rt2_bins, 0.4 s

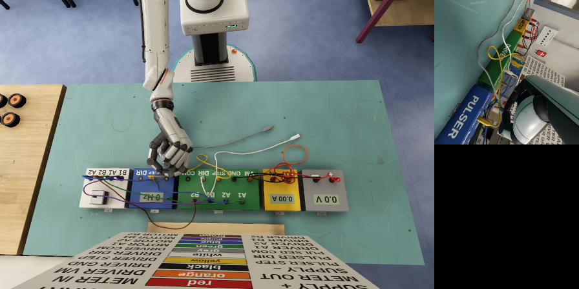R 839 -178 113, 80 -53 -27, 55 84 -1, 0, tips 25 54 154, 26 77 157, 9 64 89, -14 61 79, -31 59 72. Base. Camera 984 15 774, -32 -2 -95, 8 100 -5

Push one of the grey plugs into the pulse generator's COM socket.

0 129 128 128 128 128 128 255 128 123 130 127 133 131 128 128 128 128 128 128 128 128 128 128 128 128
